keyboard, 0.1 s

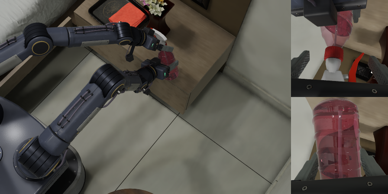R 145 1712 932, 60 43 67, -80 35 49, 70. L 108 1617 963, 68 69 25, -63 37 69, 110. Camera 2217, 3 91 41, 100 -3 0

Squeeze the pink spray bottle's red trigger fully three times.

R> x15 L> d1 f1 w1
